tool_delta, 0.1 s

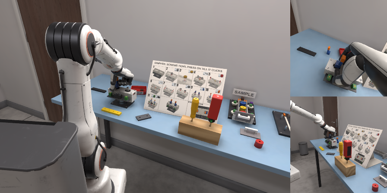R -164 473 1028, -21 96 19, 48 -7 87, 20, tips 24 37 155, 24 95 157, 9 62 105, -14 58 92, -31 56 83. Base. Camera 1391, 1 46 89, 100 -2 0

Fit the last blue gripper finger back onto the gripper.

R501500495500500500501t500500500i500500500m500500501r500499501l500500501 B500500500
